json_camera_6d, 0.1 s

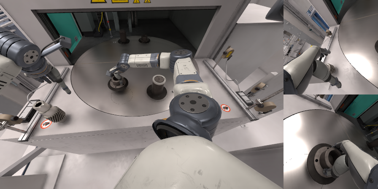R -174 -96 673, 0 60 80, -77 -51 38, 67, tips 14 9 125, 21 91 127, 4 91 125, -12 89 122, -28 90 109. L -343 -42 404, 0 61 80, 77 51 -39, 96, tips 15 12 123, 21 -106 124, 4 -106 125, -13 -107 122, -28 -104 102. Camera 552, 0 -60 -80
{"right": {"position": [-0.174, -0.096, 0.673], "rotation": [-0.638, 0.615, -0.463, -0.770, -0.510, 0.384], "gripper": 0.067, "thumb": [0.014, 0.009, 0.125], "index": [0.021, 0.091, 0.127], "middle": [0.004, 0.091, 0.125], "ring": [-0.012, 0.089, 0.122], "little": [-0.028, 0.090, 0.109]}, "left": {"position": [-0.343, -0.042, 0.404], "rotation": [0.638, -0.613, 0.465, 0.770, 0.508, -0.387], "gripper": 0.096, "thumb": [0.015, 0.012, 0.123], "index": [0.021, -0.106, 0.124], "middle": [0.004, -0.106, 0.125], "ring": [-0.013, -0.107, 0.122], "little": [-0.028, -0.104, 0.102]}}

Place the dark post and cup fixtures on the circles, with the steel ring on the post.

{"right": {"position": [-0.167, -0.083, 0.659], "rotation": [-0.638, 0.616, -0.463, -0.770, -0.510, 0.384], "gripper": 0.053, "thumb": [0.017, 0.052, 0.113], "index": [0.020, 0.074, 0.128], "middle": [0.005, 0.071, 0.122], "ring": [-0.012, 0.089, 0.122], "little": [-0.028, 0.090, 0.109]}, "left": {"position": [-0.342, -0.042, 0.403], "rotation": [0.638, -0.613, 0.465, 0.770, 0.508, -0.386], "gripper": 0.096, "thumb": [0.015, 0.012, 0.123], "index": [0.021, -0.106, 0.124], "middle": [0.004, -0.106, 0.125], "ring": [-0.013, -0.107, 0.122], "little": [-0.028, -0.104, 0.102]}}
